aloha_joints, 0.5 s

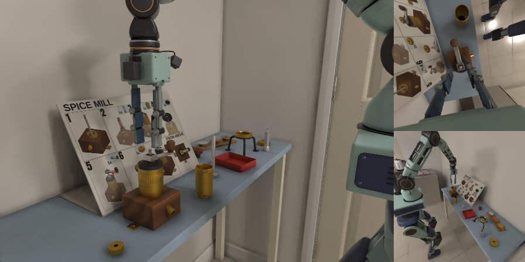R joints 2 36 33 98 -23 53 -51, 502 198 201, 0 0 -100, -100 -2 0, 41. Torso joints 392. Base. Camera 72 635 357, 54 -81 -23, -83 -56 1
[0.030, 0.624, 0.578, 1.703, -0.406, 0.934, -0.888, 0.30, 0.392, 0.000, 0.000, 0.000]

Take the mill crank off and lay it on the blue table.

[0.009, 0.672, 0.547, 1.725, -0.436, 0.869, -0.859, 0.30, 0.392, 0.000, 0.000, 0.000]
